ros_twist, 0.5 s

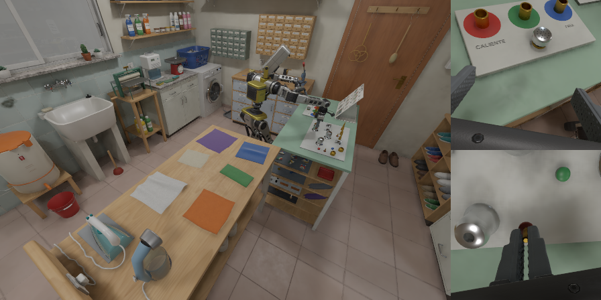R 124 -607 943, 0 0 -100, -84 -55 0, 7. L 519 -142 952, -11 -77 -63, -99 14 0, 110. Base. Camera -1332 -1322 1797, 44 64 -63, 83 -56 1

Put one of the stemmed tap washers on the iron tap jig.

right_twist: {linear: {x: 0.157, y: 0.102, z: 0.036}, angular: {x: -0.01, y: 0.00, z: 0.42}}
right_gripper: {position: 0.004}
left_twist: {linear: {x: 0.000, y: 0.000, z: 0.000}, angular: {x: 0.00, y: 0.00, z: 0.00}}
left_gripper: {position: 0.110}
cmd_vel: {linear: {x: 0.000, y: 0.000}, angular: {z: 0.000}}
